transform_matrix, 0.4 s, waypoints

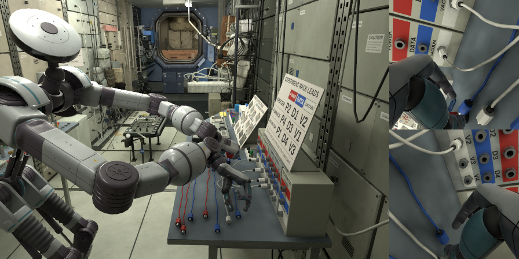R 866 -159 41, 2 -64 -76, 100 3 0, 19, tips 21 31 153, 23 85 155, 9 55 93. L 864 292 47, 3 64 -77, -100 6 1, 19, tips 22 -30 153, 23 -86 155, 9 -54 93. Base. Camera 746 -1047 653, -5 95 -32, 100 5 -1
right matrix: -0.022 1.000 0.017 0.866 0.764 0.028 -0.644 -0.159 -0.645 -0.001 -0.764 0.041; gripper: 0.019; thumb: 0.021 0.031 0.153; index: 0.023 0.085 0.155; middle: 0.009 0.055 0.093
left matrix: -0.049 -0.998 0.033 0.864 -0.764 0.058 0.643 0.292 -0.644 0.006 -0.765 0.047; gripper: 0.019; thumb: 0.022 -0.030 0.153; index: 0.023 -0.086 0.155; middle: 0.009 -0.054 0.093
base: 0.000 0.000 0.000

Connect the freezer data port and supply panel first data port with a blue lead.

right matrix: -0.021 1.000 0.018 0.867 0.765 0.028 -0.644 -0.159 -0.644 0.000 -0.765 0.019
left matrix: -0.062 -0.997 0.044 0.863 -0.763 0.076 0.642 0.292 -0.644 0.006 -0.765 0.025; thumb: 0.021 -0.031 0.153; index: 0.023 -0.085 0.155
